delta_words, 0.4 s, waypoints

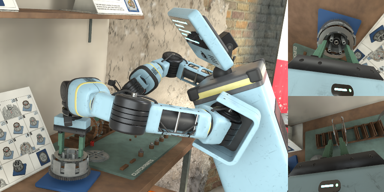R -147 475 1514, -64 71 30, 42 0 91, 21. L -201 496 1173, 0 100 0, -98 0 22, 58. Base. Camera 602, 2 24 97, 100 -9 0

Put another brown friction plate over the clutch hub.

R left 1 down 1 L down 2 tipaway 0 open 6 B500500500
